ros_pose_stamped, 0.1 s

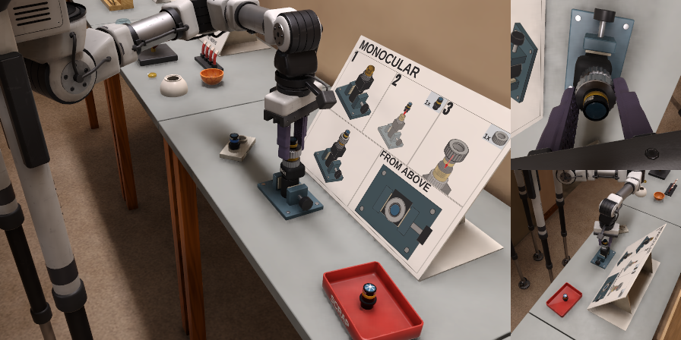R 530 -317 116, 0 0 -100, -99 -12 0, 34. Base. Camera -81 -909 613, 56 63 -54, 75 -66 1
pose: {position: {x: 0.5301, y: -0.3171, z: 0.1163}, orientation: {x: -0.750, y: 0.661, z: -0.001, w: 0.001}}
gripper: {position: 0.0342}
base: {forward: 0.0000, left: 0.0000, turn_left: 0.000}

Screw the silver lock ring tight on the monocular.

pose: {position: {x: 0.5307, y: -0.3180, z: 0.1153}, orientation: {x: -0.717, y: 0.697, z: -0.001, w: 0.001}}
gripper: {position: 0.0000}
